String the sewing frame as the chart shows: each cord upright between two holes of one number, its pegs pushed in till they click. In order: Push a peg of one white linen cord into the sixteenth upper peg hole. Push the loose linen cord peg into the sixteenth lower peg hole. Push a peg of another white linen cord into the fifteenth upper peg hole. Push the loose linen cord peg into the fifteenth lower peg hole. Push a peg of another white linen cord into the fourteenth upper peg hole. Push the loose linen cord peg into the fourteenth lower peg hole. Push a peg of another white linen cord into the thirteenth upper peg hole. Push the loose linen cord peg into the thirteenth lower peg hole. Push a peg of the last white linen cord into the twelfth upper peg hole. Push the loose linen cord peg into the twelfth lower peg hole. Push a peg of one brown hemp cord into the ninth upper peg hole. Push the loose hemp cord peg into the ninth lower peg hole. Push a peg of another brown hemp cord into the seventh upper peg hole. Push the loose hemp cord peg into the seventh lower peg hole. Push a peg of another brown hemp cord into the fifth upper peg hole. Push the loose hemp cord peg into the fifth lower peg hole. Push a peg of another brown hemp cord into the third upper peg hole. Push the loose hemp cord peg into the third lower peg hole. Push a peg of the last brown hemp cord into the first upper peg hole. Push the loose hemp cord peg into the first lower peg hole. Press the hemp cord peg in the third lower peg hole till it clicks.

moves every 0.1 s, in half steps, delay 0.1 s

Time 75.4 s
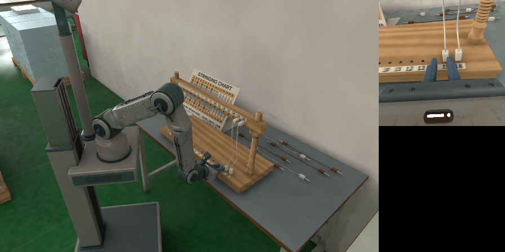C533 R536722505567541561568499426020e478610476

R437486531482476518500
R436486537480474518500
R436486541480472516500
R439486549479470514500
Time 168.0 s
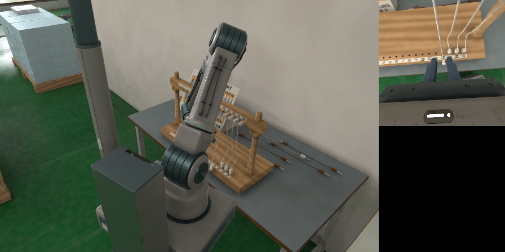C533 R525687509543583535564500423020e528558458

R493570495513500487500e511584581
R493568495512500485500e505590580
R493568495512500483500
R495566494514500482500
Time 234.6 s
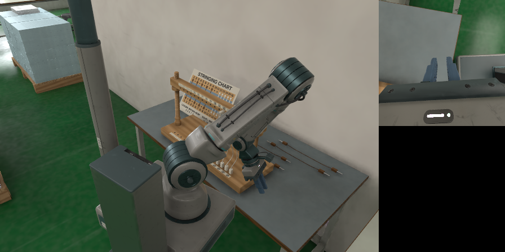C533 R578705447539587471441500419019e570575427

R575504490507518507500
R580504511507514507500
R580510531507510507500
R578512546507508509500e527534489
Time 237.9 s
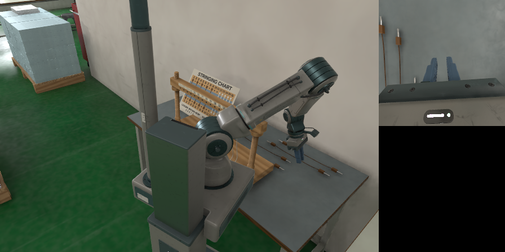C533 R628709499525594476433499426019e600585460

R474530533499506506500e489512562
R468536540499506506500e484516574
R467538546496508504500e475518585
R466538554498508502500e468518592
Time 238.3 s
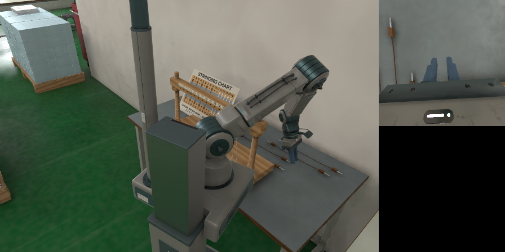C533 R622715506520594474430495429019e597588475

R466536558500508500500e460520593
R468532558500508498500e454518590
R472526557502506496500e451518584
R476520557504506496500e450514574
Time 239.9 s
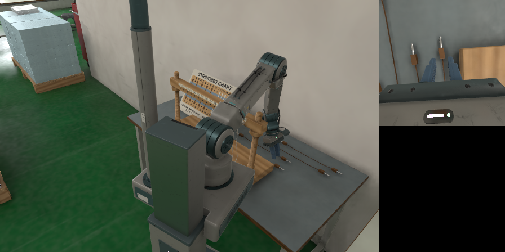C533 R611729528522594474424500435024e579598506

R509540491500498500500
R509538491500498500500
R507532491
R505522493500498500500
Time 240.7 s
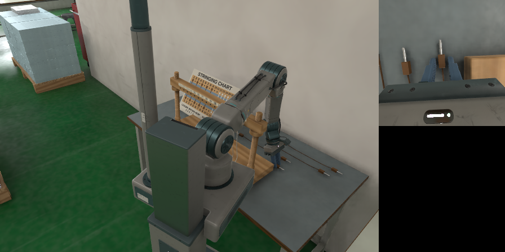C533 R614740526523594474425499433024e581605508

hold
R500500500500500500476
hold
hold
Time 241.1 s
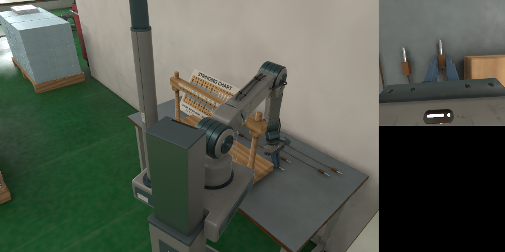C533 R614740526523594474425499433013e581605508

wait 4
R500496500
R500490500
R502482500
R502476498
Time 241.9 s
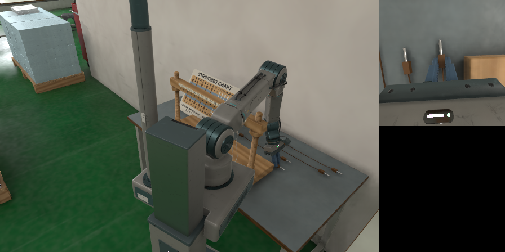C533 R614739526523594474425500433013e581605508

R502468498
R502460498
R504450496
R503442494
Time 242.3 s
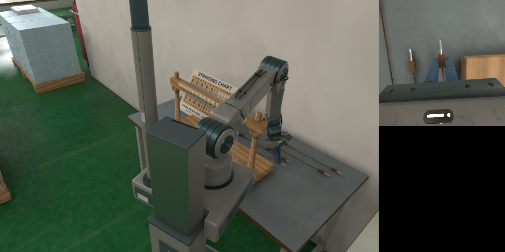C533 R614730525523594474425500433013e580597505

R504432496
R504424496
R506420495
R508418495500500500500
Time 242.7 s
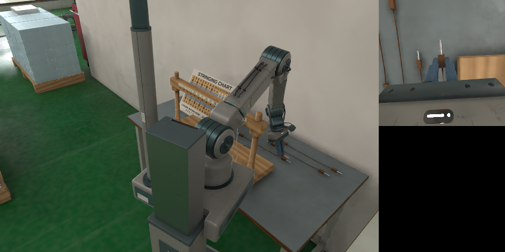C533 R615716524523594474425500433013e579588500

R507418493
R507418491
R507420491500498500500
R505424493
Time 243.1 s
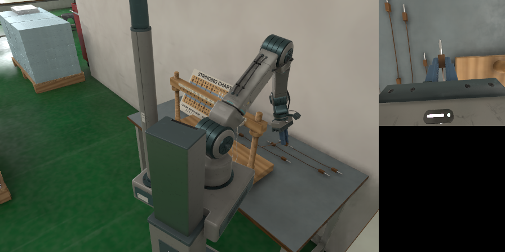C533 R616699523523594475426500433013e576576493

R505430493500498500500
R505432493500498500500
R507436491498496500500
R505438493500496500500
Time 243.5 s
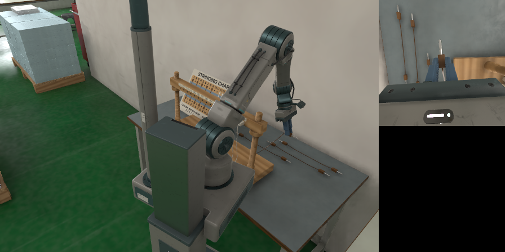C533 R618683521524594475427500431013e571564484

R504444496500496500500
R503446494500496500500
R503452494500494500500
R501454494500494500500e491480473
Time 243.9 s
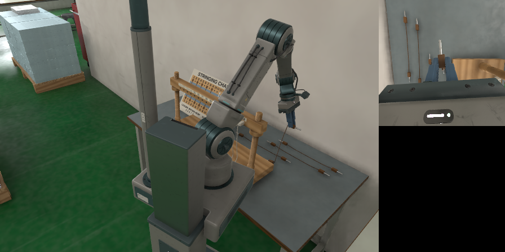C533 R619672520524594476429500429013e568560480

R501458492500494500500
R503462490500494500500
R502468486498492500500
R502472486500492500500
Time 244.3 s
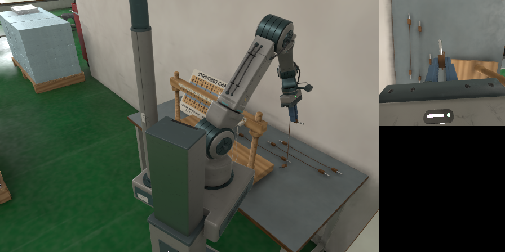C533 R619663518526594477433500425013e565555473

R502480482500490500500
R502484478500490500500
R501488472500488500500
R501490470500488500500
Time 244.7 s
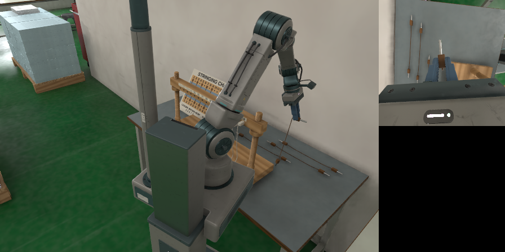C533 R619659513528594479439500420013e562551468

R502494466500488500500
R502494464500486500500
R502496462500486500500
R502498462500488500500
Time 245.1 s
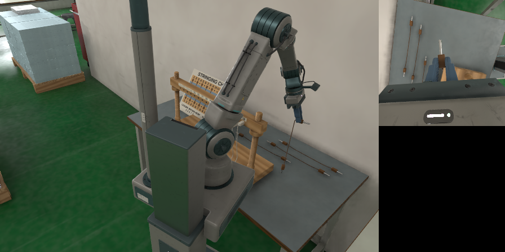C533 R620658506530594482447501415013e559548463

R500500466500490500500
R501500470500490500500
R499500474500490500500
R500500480500492500500
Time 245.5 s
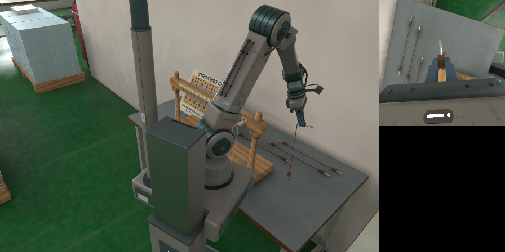C533 R620658500531594484453501412013e557546460

R500500484498494500500
R500500486498496500500
R501500490
R501500494500498500500
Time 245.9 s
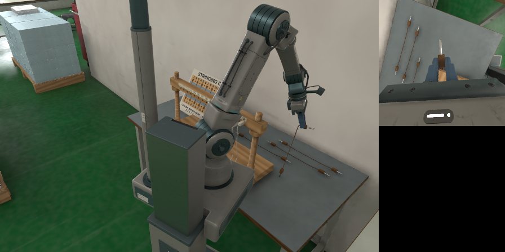C533 R620658497531594485457500410013e556545458

hold
hold
hold
hold
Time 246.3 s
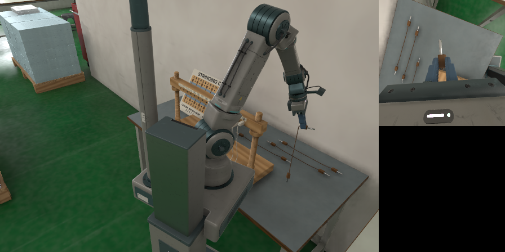C533 R620659496531594485458500409013e556545457

hold
hold
hold
hold
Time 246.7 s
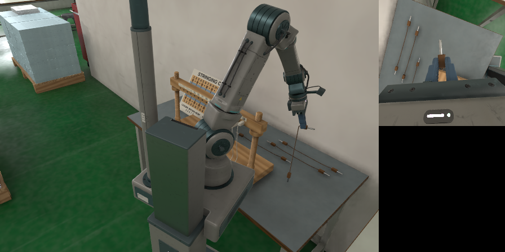C533 R620659496531594485458500409013e556545457

hold
R502500504 B498500500
R503500508 B496500500
R503500510 B495500499
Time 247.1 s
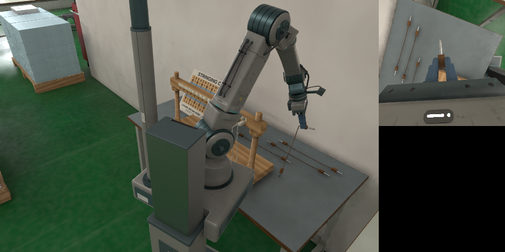C533 R620659496531594485458500409013e556545457

R505498509 B494500499
R509500511 B493500498
R510500513 B491500498
R510500517 B490500497
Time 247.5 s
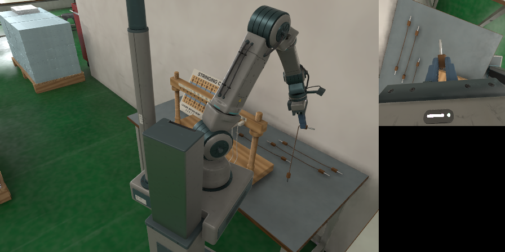C533 R620659496531594485457500410013e556546456

R512498521 B489500497
R513500523 B488500497
R513500525502498500500 B486500497
R513500527 B485500497
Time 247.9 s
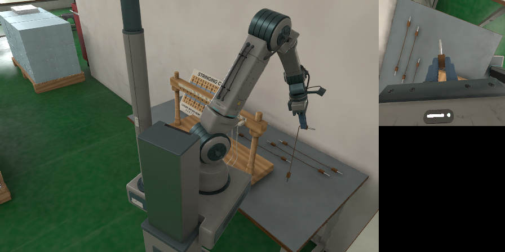C533 R620659496531594485457500410013e556548453

R513498529 B485500497
R515500530 B484500497
R516500532 B484500497
R515500530500498500500 B483500497
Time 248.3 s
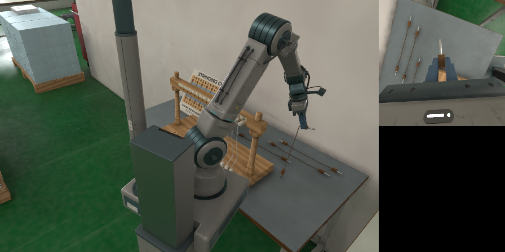C533 R620659496531594485457500410013e556550451

R515500530 B483500497
R516500532 B483500496
R516498532 B483500496
R518500532500498500500 B482500497
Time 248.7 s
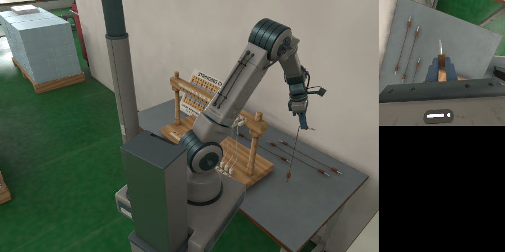C533 R621658496531594485457500410013e556554448

R516500532 B482500498
R514500533 B483500497
R514500533 B484500497
R515500530500498500500 B485500497
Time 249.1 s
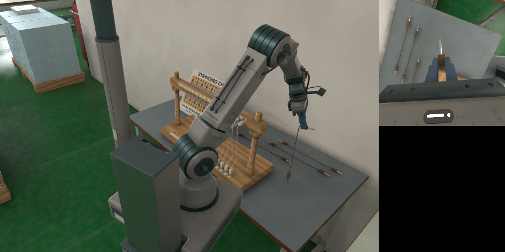C533 R620658495531594485457500410013e555557446

R515500526 B485500498
R513500527 B485500498
R511500527 B486500498
R511500523 B488500498
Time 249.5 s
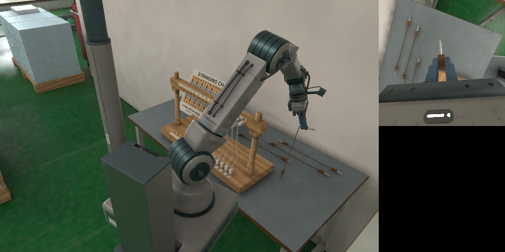C533 R620659495531594485457500410013e555560443

R510500521500498500500 B489500498
R510500521 B490500498
R506500517 B491500499
R506500515 B492500499
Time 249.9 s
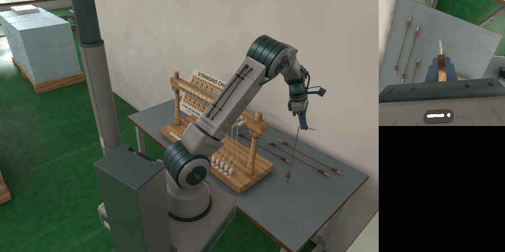C533 R620659495531594485457500410013e554564442

R506500513 B494500499
R503498510 B495500500
R501500508500498500500 B497500500
B498500500
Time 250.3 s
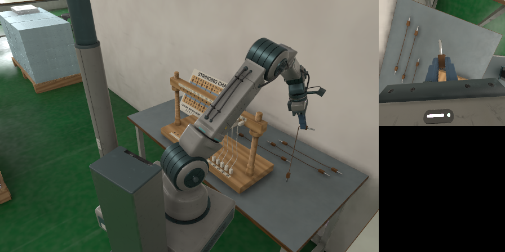C533 R620658495531594485457500410013e553565441

hold
hold
R500500500
R500500502
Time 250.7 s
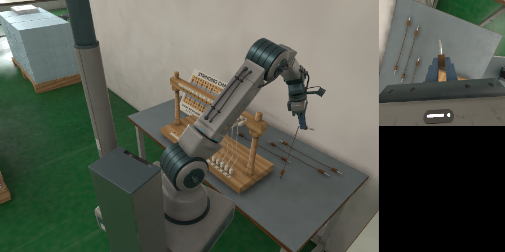C533 R620659495531594486458500409013e553565441

hold
hold
hold
hold
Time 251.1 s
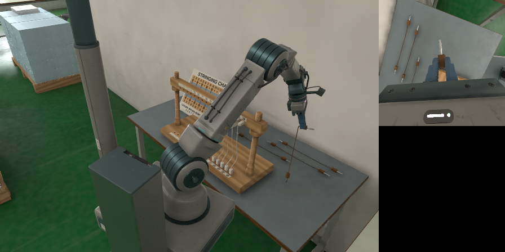C533 R620659496531594486458500409013e553565441

hold
hold
hold
hold
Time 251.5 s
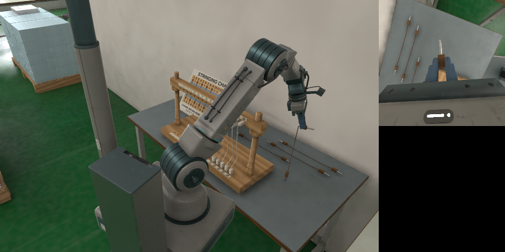C533 R620659496531594486458500409013e553565441

hold
hold
hold
hold
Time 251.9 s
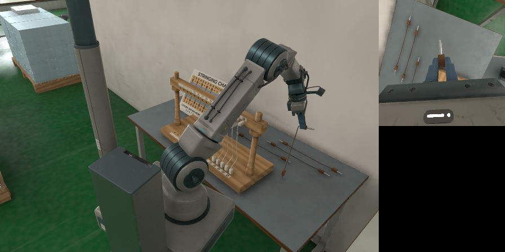C533 R620659496531594486458500409013e553565441

hold
hold
hold
hold
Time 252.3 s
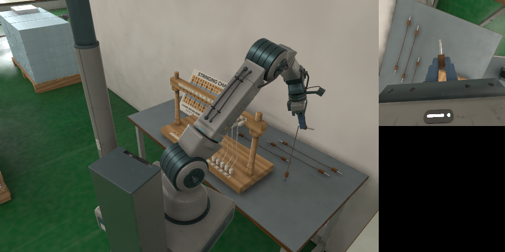C533 R620659496531594486458500409013e553565441

hold
hold
hold
hold
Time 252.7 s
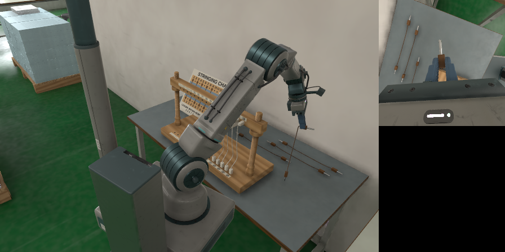C533 R620659496531594486458500409013e553565441

hold
hold
hold
R498500498
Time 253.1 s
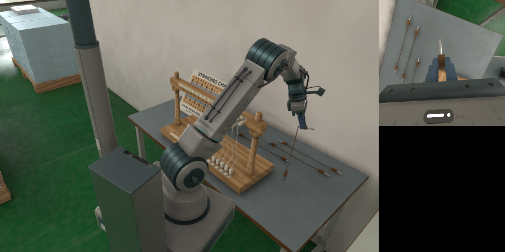C533 R620659496531594486458500409013e553565441

R493500495
R489500489500498500500
R482500484500496500500
R476498481500494500500
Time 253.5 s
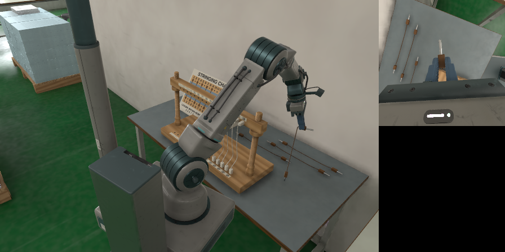C533 R618659494531594486459500409013e553564440

R471498475500494500500
R464500470500494500500
R460502466500492500500
R455502461500490500500
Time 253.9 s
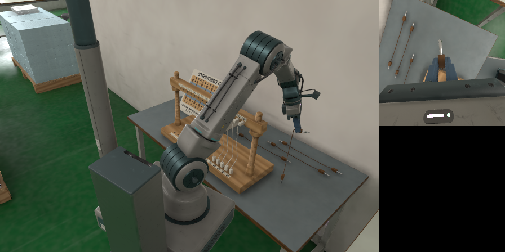C533 R610659488532594488464500407013e547557435

R451500455500490502500
R444500448498490502500
R438498447498488500500
R432500447500488500500
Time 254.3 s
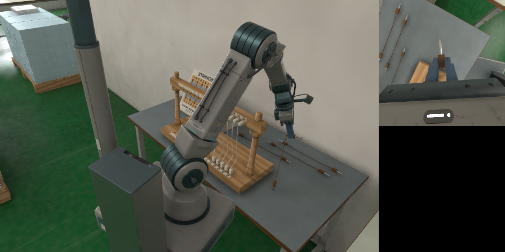C533 R599659477533594490471500404013e538549428

R428500450500486500500
R429500456498486500500
R431498461498486502500
R432500469500484502500
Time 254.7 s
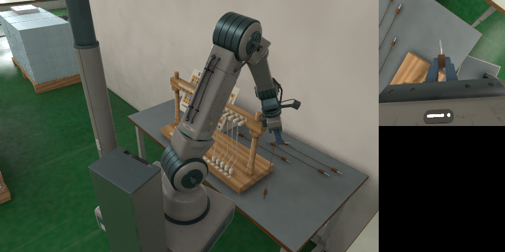C533 R586659469534594493480500402013e529544423

R433502475500482500500
R432502487500482500500
R434502499500482500500
R435500509500480502500
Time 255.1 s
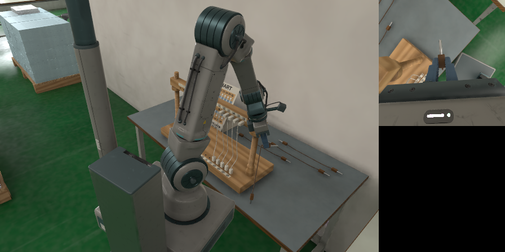C533 R570659465535594498494500400013e515539418

R434500517498478502500
R433498534500478500500
R433498548500478500500
R436500555500478502500
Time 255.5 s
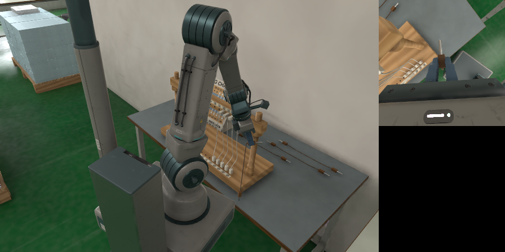C533 R556659471535594503510500401013e509538417

R440500559500478502500
R443502563500478500500
R445502565500480500500
R447502568500482500500
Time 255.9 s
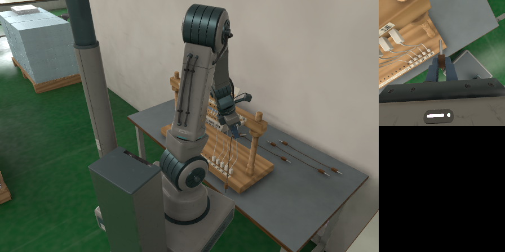C533 R545659482534594508524499403013e509538420

R447500566500482500500
R447500568502480502500
R447500568502482502500
R447500568500482500500e523516540
